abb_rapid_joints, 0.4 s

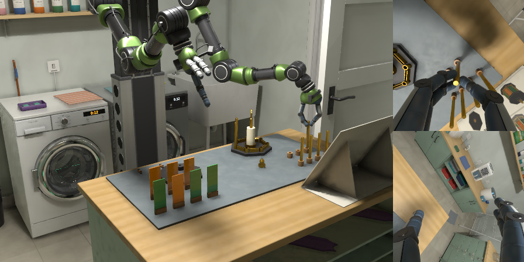R joints 2 51 74 15 -107 23, 845 -224 1294, 80 -4 -59, 53 -41 74, 126, tips 0 -75 146, 12 74 147, -12 74 147. L joints 24 22 79 -9 -62 -166, 617 472 1002, 0 0 -100, 81 59 0, 2, tips 0 9 146, 12 -11 147, -12 -10 147. Torso joints 787. Base. Camera 1845 -883 1573, -80 50 -32, 54 84 -2
T_ROB_R: MoveAbsJ [2.3,50.6,73.6,15.1,-107.3,23.0], vmax, fine, tool0;
T_ROB_R: g_MoveTo 126.1;
T_ROB_R: Set_thumb [0.0,-74.9,145.6];
T_ROB_R: Set_index [11.5,73.7,146.7];
T_ROB_R: Set_middle [-11.5,73.7,146.7];
T_ROB_L: MoveAbsJ [23.7,22.1,79.4,-8.8,-61.9,-166.4], vmax, fine, tool0;
T_ROB_L: g_MoveTo 2.2;
T_ROB_L: Set_thumb [0.0,8.9,145.6];
T_ROB_L: Set_index [11.5,-10.7,147.2];
T_ROB_L: Set_middle [-11.5,-10.2,147.0];
Set_torso [787.0];
Set_base [0.0,0.0,0.0];

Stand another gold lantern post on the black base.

T_ROB_R: MoveAbsJ [2.3,50.6,73.6,15.0,-107.3,23.0], vmax, fine, tool0;
T_ROB_R: Set_index [11.5,73.6,146.8];
T_ROB_R: Set_middle [-11.5,73.6,146.8];
T_ROB_L: MoveAbsJ [23.6,22.2,80.6,-8.7,-63.3,-166.5], vmax, fine, tool0;
T_ROB_L: g_MoveTo 0.0;
T_ROB_L: Set_thumb [0.0,4.7,143.8];
T_ROB_L: Set_index [11.5,-4.4,145.0];
T_ROB_L: Set_middle [-11.5,-10.9,146.9];
Set_base [-0.1,0.0,0.0];
